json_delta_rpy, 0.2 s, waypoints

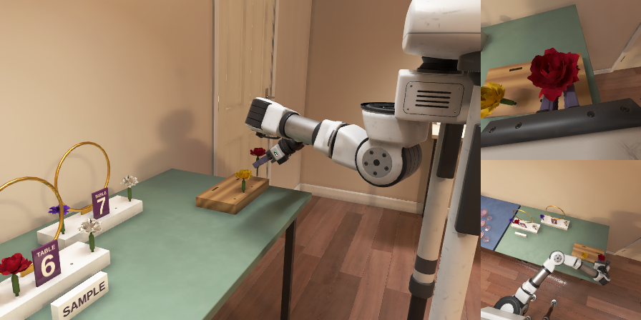R 684 -513 926, 80 -2 -60, -2 -100 0, 11. Base. Camera 254 848 1342, 33 -90 -27, -94 -35 2

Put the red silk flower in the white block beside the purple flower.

{"arm": {"position": {"x": 24.4, "y": 26.8, "z": 30.0}, "rotation": {"roll": 0.0, "pitch": 0.1, "yaw": 0.1}, "grip": 0.00}, "base": {"forward": 0.0, "left": -0.1, "turn_left": 0.0}}
